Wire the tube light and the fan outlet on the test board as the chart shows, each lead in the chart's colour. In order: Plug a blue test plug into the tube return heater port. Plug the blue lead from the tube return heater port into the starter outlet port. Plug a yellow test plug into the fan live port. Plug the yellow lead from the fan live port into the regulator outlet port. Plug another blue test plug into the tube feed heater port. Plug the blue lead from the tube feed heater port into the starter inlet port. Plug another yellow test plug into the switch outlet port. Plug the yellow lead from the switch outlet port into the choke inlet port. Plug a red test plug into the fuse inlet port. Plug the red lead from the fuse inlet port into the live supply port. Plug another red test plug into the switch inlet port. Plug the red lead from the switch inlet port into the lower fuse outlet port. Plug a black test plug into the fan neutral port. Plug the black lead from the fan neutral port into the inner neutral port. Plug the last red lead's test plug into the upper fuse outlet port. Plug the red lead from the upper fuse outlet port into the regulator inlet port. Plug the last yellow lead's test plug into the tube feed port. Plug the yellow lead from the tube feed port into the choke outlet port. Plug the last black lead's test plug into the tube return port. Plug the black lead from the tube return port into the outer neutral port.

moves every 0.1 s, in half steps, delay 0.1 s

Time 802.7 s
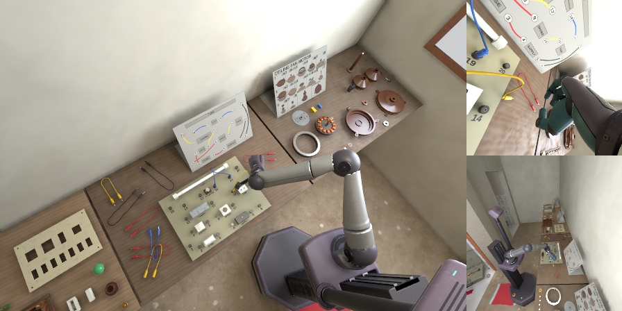C566 R554798368550584522460500592011t517528606i518566608m507543574r490540566l479539559e612698334

R504530515515466474500
R501542508515470474500
R501566502515476478500
R498590496512482482500
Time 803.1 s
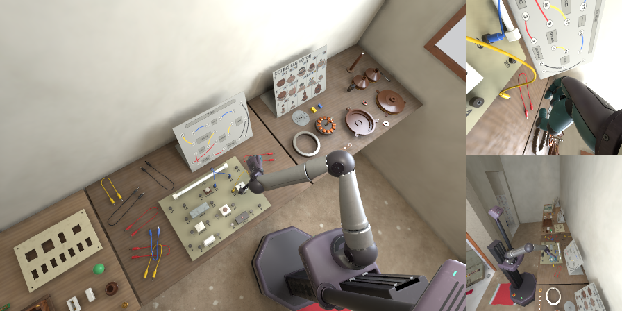C566 R555804371556573538444500583011t517528606i518566608m507543574r490540566l479539559e606702334

R497598493510488487500
R496592491508492492500e453576512
R498572490507494495500
R501552491
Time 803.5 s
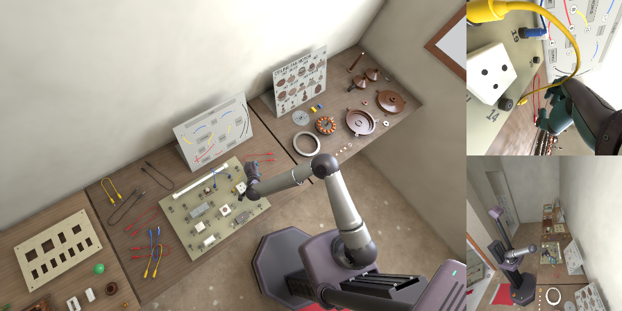C566 R554819370558568545439500579011t517528606i518566608m507543574r490540566l479539559e598713336

R501530493
hold
hold
hold
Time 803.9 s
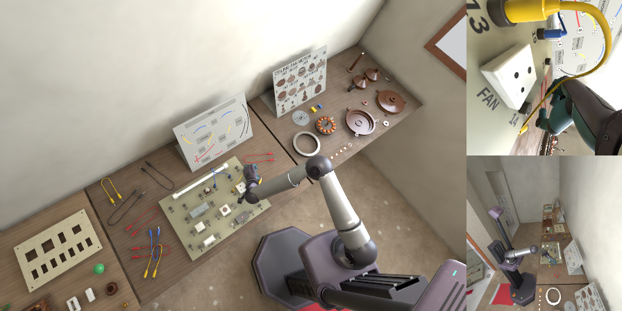C566 R554823369559567546439500579011t517528606i518566608m507543574r490540566l479539559e596717336

hold
R510494502500498500500t500497500i499502500
R518490507
R532484514500496500500
R543482519500494500500
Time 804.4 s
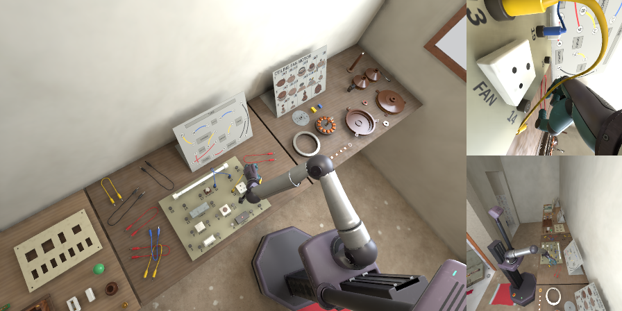C566 R556822371558567546438500578015t517526606i517568608m507543574r490540566l479539559e598715336

R552480519500492500500
R554482518500490500500
R553482517e543474510
R552488510500494500500
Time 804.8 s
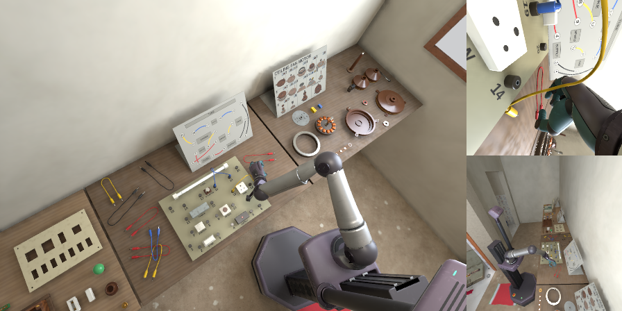C566 R564819374556567549434500575015t517526606i517568608m507543574r490540566l479539559e605709338

R548494495
R544500475
R535504461
R528506453
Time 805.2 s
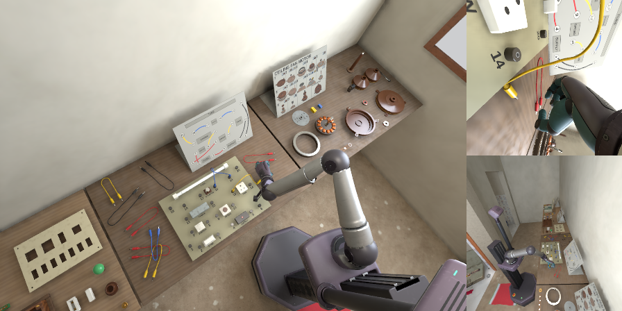C566 R571819371555567550433500574015t517526606i517568608m507543574r490540566l479539559e609707338

R513512453
R498518455
R484522463
R477520471e474530500
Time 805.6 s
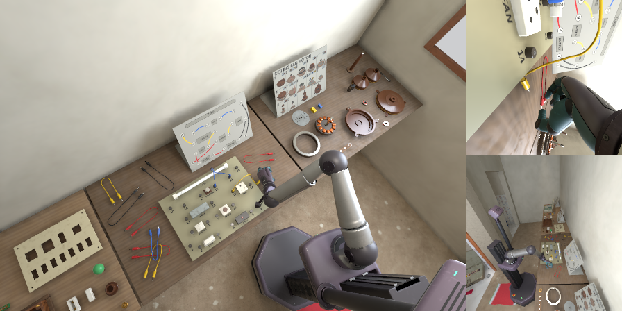C566 R571822364555567550433500574015t517526606i517568608m507543574r490540566l479539559e605709338

R479516481
R484512487
R491506495
hold
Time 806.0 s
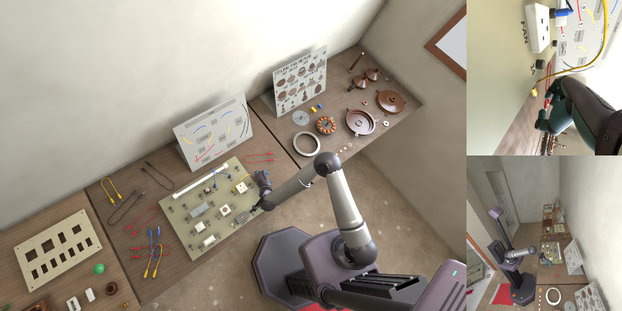C566 R568824362555567550433500574015t517526606i517568608m507543574r490540566l479539559e603712338

hold
R502498499
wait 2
R498498496498504501500
R494498496499510503500
R486500493497516503500
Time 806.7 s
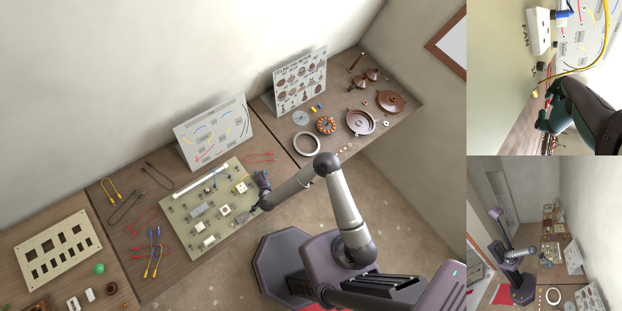C566 R567824362556567548435500576015t517526606i517568608m507543574r490540566l479539559e602713338

R481502491496520506500
R477506488496518506500
R479508487496514506500
R485512489
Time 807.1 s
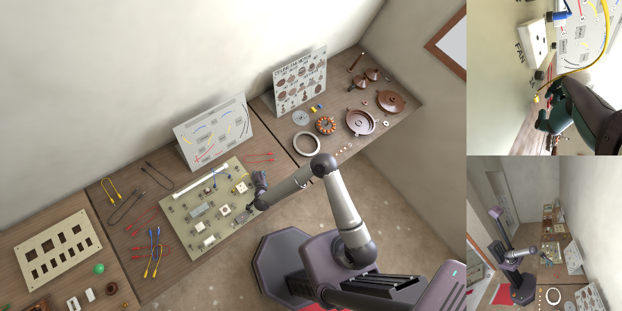C566 R564825360558570541443500582015t517526606i517568608m507543574r490540566l479539559e600715337

R490512491498504501500
R492510492500502500500
R497508493
hold
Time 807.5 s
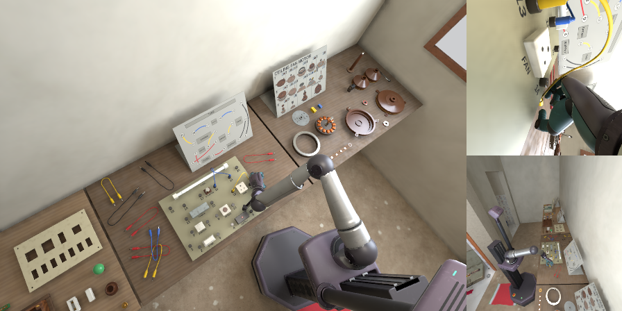C566 R562827359559570540444500583015t517526606i517568608m507543574r490540566l479539559e598718337

hold
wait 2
R499500498
R497502499
R497504499
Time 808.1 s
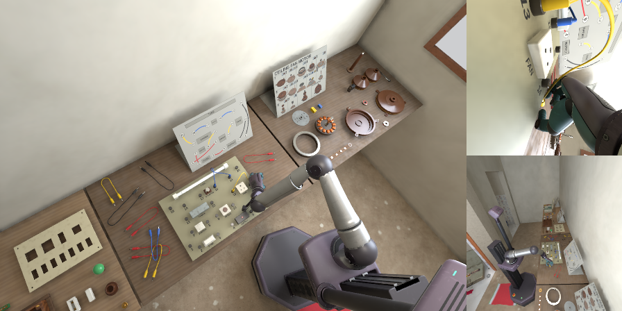C566 R562828358559570540444500583015t517526606i517568608m507543574r490540566l479539559e597718337

R497504499
hold
hold
R502500499
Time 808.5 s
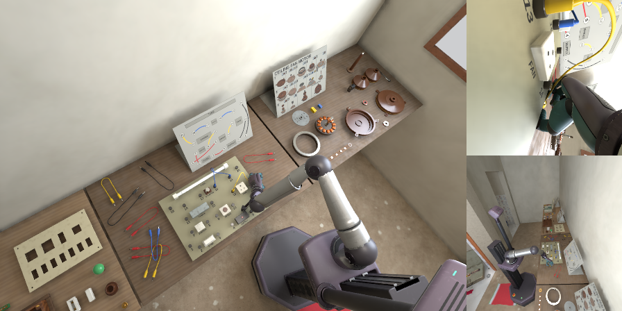C566 R561828358559570540444500583015t517526606i517568608m507543574r490540566l479539559e597719337

hold
hold
hold
Rt501505500i501495500
hold
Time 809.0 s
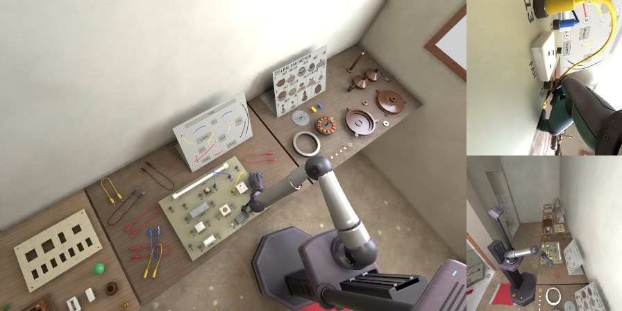C566 R561829358559570540444500583014t517526606i517567608m507543574r490540566l479539559e597719337

Rt500504500i500495500
Rt500502500i501495500
Ri501495500
Rt500502500i501495500
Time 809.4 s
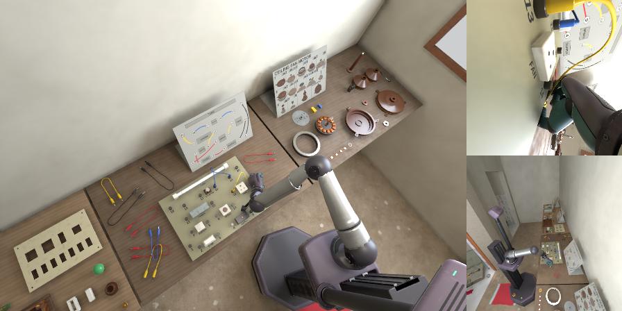C566 R561829358559570540444500583006t518531606i518560608m507543574r490540566l479539559e597719337

Rt500503500i500495500
Rt500504500i500495500
Rt500501500i500497500
Rt500502499i501497498
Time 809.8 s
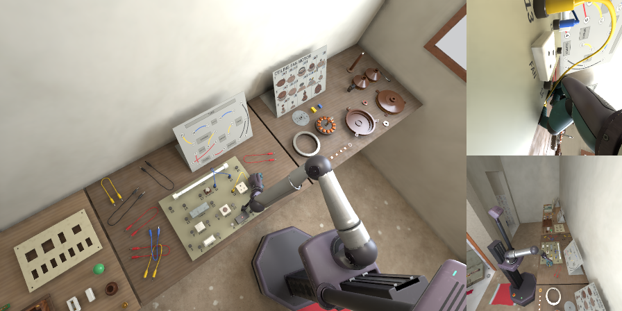C566 R561829358559570540444500583002t518533607i518557609m507543574r490540566l479539559e597719337

Rt500504498i501495497m500500497r500500497l500500498
hold
Rm500500497l501500497
Ri501495497m500500497r500500497
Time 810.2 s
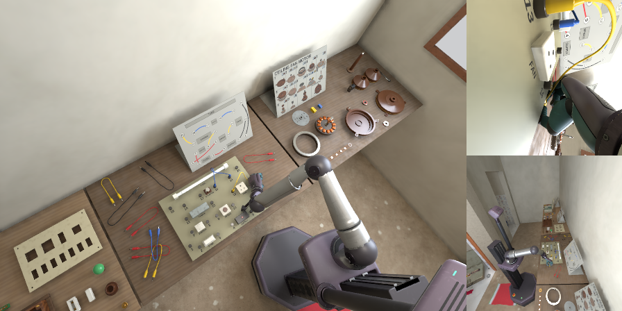C566 R561829358559570540444500583001t518534606i518556609m507543571r490540563l479539558e597719337

Rm500500497l501501497
Rm500500497r500500497
Rt500504498m500500497r500500497l500500498
Rm500500497l500500498
hold
Rm500501498r499501499l500501499
hold
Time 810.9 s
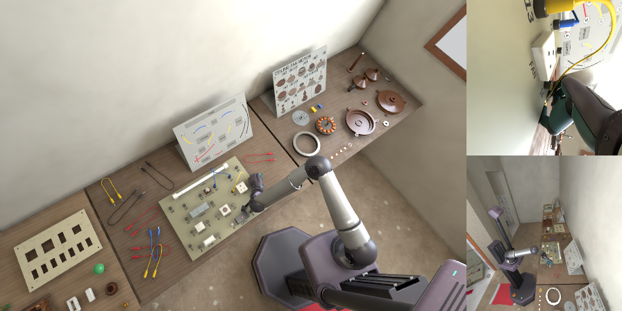C566 R561829358559570540444500583001t517534606i519556609m507544565r490542558l479541552e597719337

hold
Rr500502499l500501499
hold
R502494499
R501490497
R501484497
R501480497
R504476498
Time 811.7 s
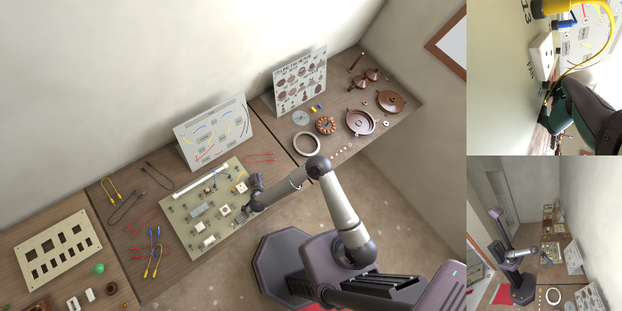C566 R561828358559570540444500583001t518534606i519557609m507544565r490542557l478541552e597718337

R504478498
R504484498
hold
hold
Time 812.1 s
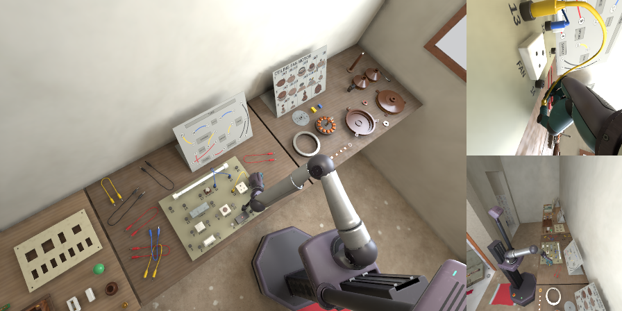C566 R561824358559570540444500583001t518534606i519557609m507544565r490542557l478541552e598715336

R502498499
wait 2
R502494499t501507497i502491495m500500501r500500501l500500501
R502488499t502512494i503487492
R502482499t502514493i503485491m500500499r500500499l500500499
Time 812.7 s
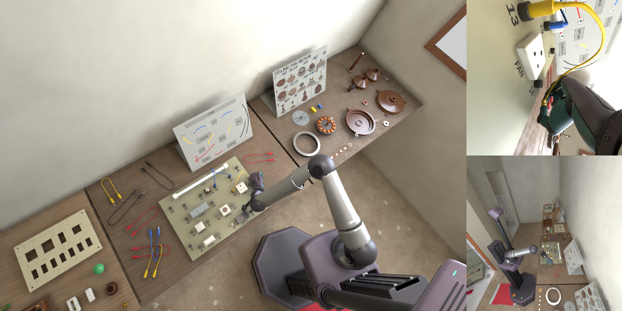C566 R561823358559570540444500583001t518534606i519556608m507544565r490542558l478541553e598715336

R502480499m500501498e510490502
R502480499
R502482499t501515492i503485490r499501499
hold
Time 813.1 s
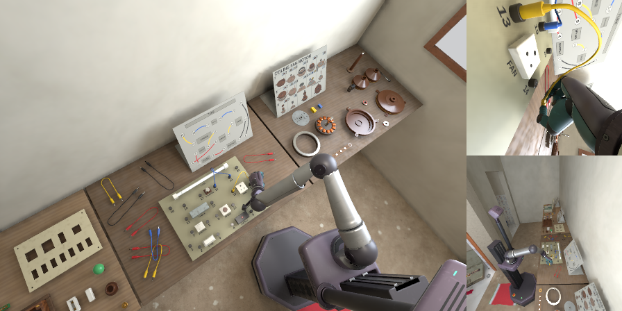C566 R561821358559571540444500583001t518534606i519556609m507545563r490542556l478541551e600713336

R504492498
hold
hold
hold
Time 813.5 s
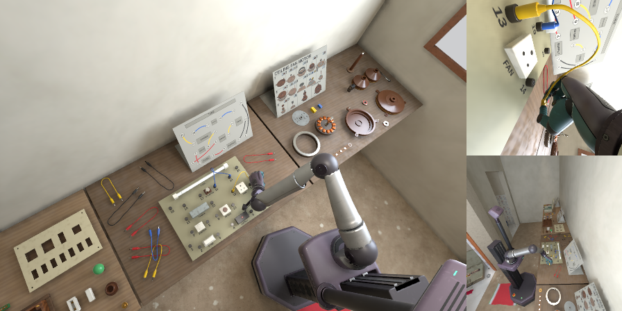C566 R561820358559570540444500583001t518534606i519556609m507545563r489543556l478541551e600712336

R503492497496502506500
R504486494494504511500
R504474489488506518500
R504468483484508524500
R500464480482508529500
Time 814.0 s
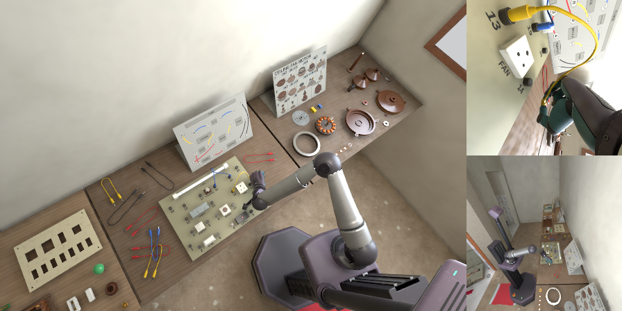C566 R561818357555576535446500584001t518534606i519556609m507545563r489543556l478541551e605708337

R498466479481508532500
R495466478481508532500
R492468477481510532500
R490470476481510532500e557480506
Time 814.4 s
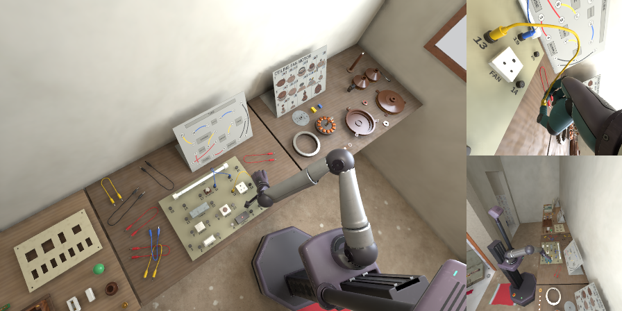C566 R560813353542588524450500587001t518534606i519556609m507545563r489543556l478541551e614702337

R487474475481510532500
R485476476482510534500
R484478472482508534500
R481482471484508533500
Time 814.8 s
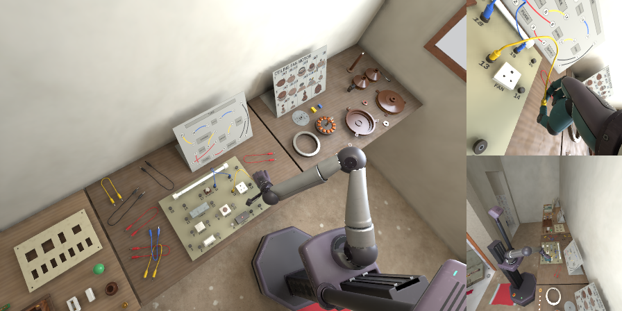C566 R557809349526596513455500589001t518534606i519556609m507545563r489543556l478541551e623699338

R481488471484508533500
R481492471484508533500
R480496469484510535500e538518517
R479498466484510535500
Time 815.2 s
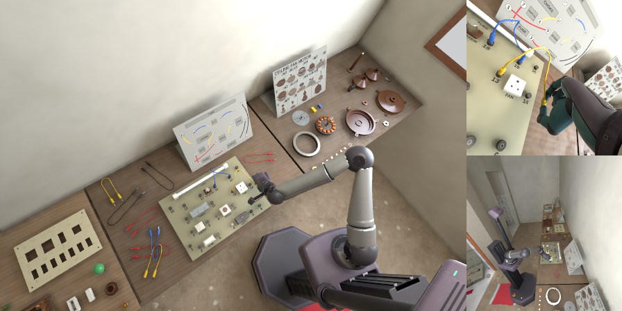C566 R553807344507600503459500591001t518534606i519556609m507545563r489543556l478541551e629700340

R474498465486508534500
R470500465486508534500
R468500466487508536500
R465502465487508536500
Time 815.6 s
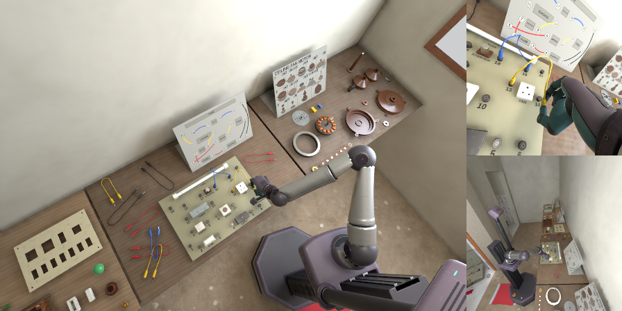C566 R548807339490599496463500593001t518534606i519556609m507545563r489543556l478541551e632703342

R465502463487508536500e513556525
R459504461489508535500
R454504459489508535500
R451506458490508533500
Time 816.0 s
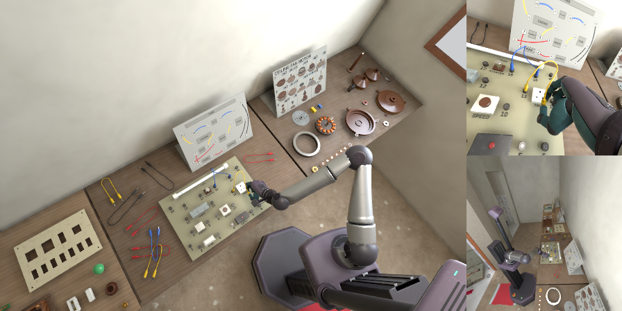C566 R540808332468594489469500595001t518534606i519556609m507545563r489543556l478541551e634714347

R448506459491508530500e480574519
R446510465492506523500
R445516473496504515500
R453526481
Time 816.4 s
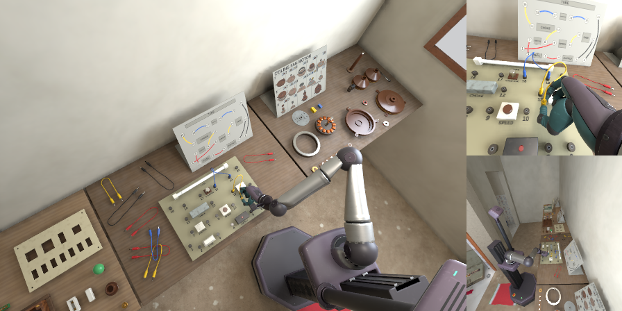C566 R531809326454588487472500596001t518534606i519556609m507545563r489543556l478541551e631723349

R467534488500500504500
R479532492
R487526495
hold
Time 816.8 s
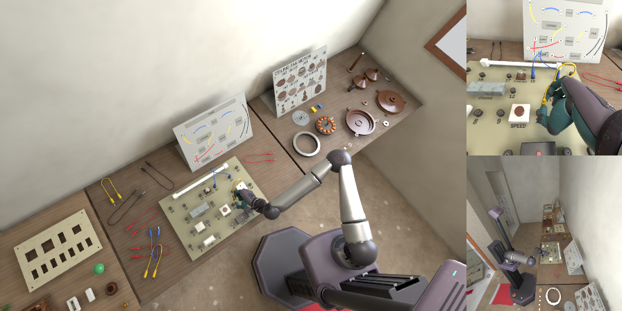C566 R524814324451586486473500596001t517534606i519556609m507545563r489543556l478541551e623730349

hold
R501500497
hold
hold
R501500497
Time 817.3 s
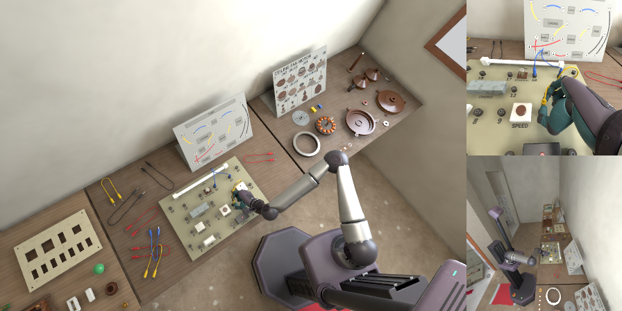C566 R523815324451586486473500596001t517534606i519556609m507545563r489543556l478541551e622731349

R501502493
R501504493
R503506492
R503506497
R504506498
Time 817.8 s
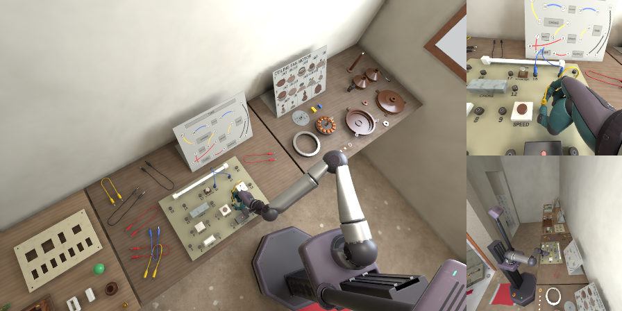C566 R523816323451586486472500596001t517534606i519556609m507545563r489543556l478541551e621732349

R502506499
R502506499
R501506497
R501506497
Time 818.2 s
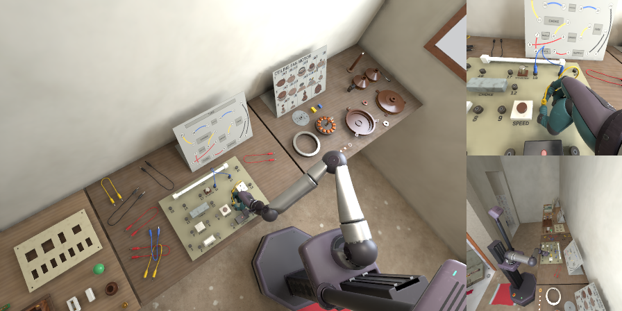C566 R523818323451586486473500596001t517534606i519556609m507545563r489543556l478541551e621733349

R501508497
R502508499
R502508499e501514502
hold
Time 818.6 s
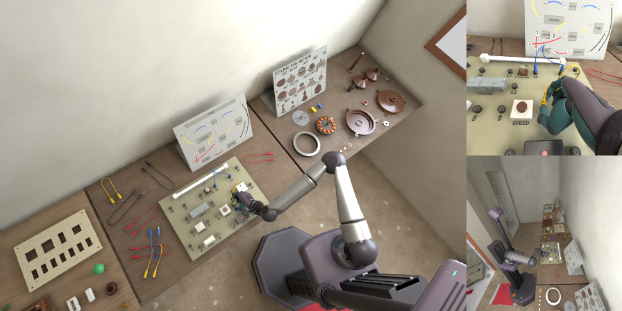C566 R523819323451586486473500596001t517535606i519556609m507545563r489543556l478541551e621734349

hold
hold
hold
Rt502518490i503481487
Rt503519489i504480486
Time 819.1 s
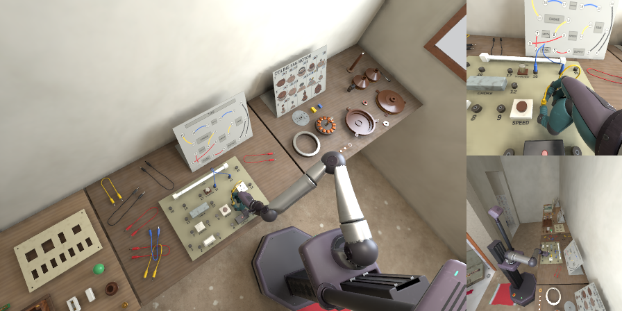C566 R523819323451586486472500596001t517535606i519556609m507545563r489543556l478541551e621735350

Rm500500499l500501500
R501502497t503520488
R503504497
R503506497
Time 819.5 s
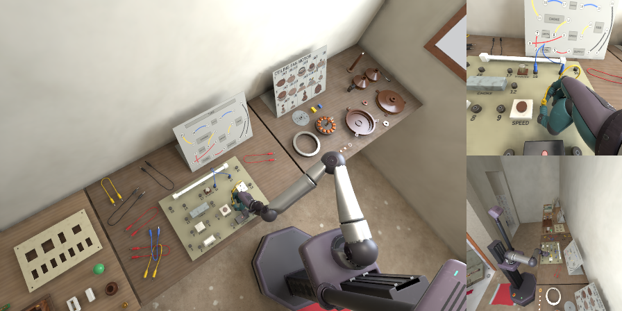C566 R523820323451586486473500596001t517535606i518556609m507545562r489543556l478542551e621735350

R503506497
R504506498
R504506498
R504508498
